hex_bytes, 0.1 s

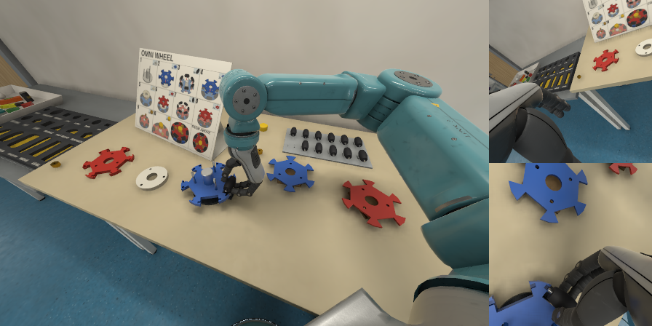R -33 323 258, -57 81 11, 74 57 -36, 20, tips 15 29 124, 24 63 125, 7 64 125. L -483 115 -61, 0 100 0, 38 0 -92, 96, tips 15 12 123, 21 -106 124, 4 -106 125. Base. Head -23 44. Camera 383, 0 70 72, 100 0 0

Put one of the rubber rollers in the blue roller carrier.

80781781880080D829F37800800800800800800800800800800800800800800800000800800800800800800800800800800800800800800
